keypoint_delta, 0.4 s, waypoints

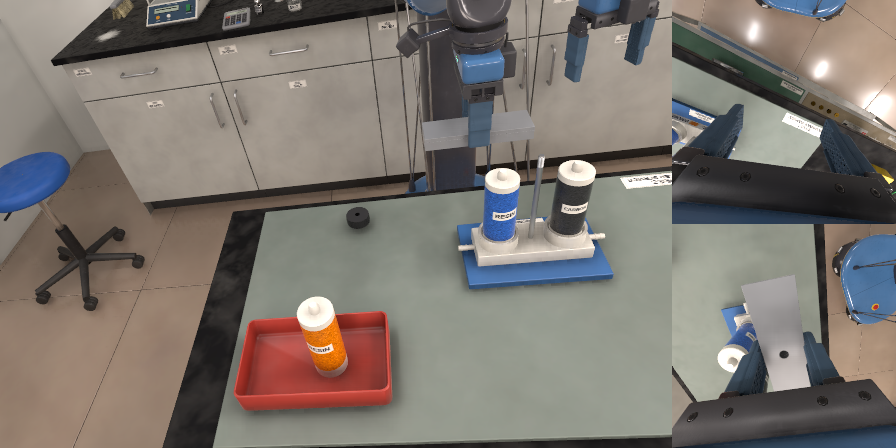R 136 398 608, 0 100 0, 5 0 100, 46. L 362 398 738, 0 100 0, 97 0 24, 94. Camera 594, -11 67 74, 99 17 0

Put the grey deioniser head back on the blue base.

R546472454502501510501501490 L500500500
